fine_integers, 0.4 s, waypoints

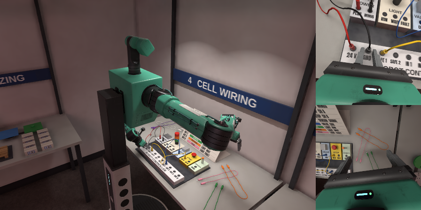R 434 -456 337, 34 8 -94, 22 -98 0, 110. L 209 143 58, 66 1 -75, 2 -100 0, 25. Base. Camera -509 -1103 1089, 50 76 -42, 83 -55 -1
43436,-45590,33651,-30333,-3389,-5498,11000,20860,14336,5828,-29329,-218,-11016,2522,0,0,0

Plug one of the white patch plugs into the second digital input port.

43444,-45603,33724,-30332,-3390,-5503,11000,21107,14377,6026,-29435,-123,-10849,2659,-5,1,0
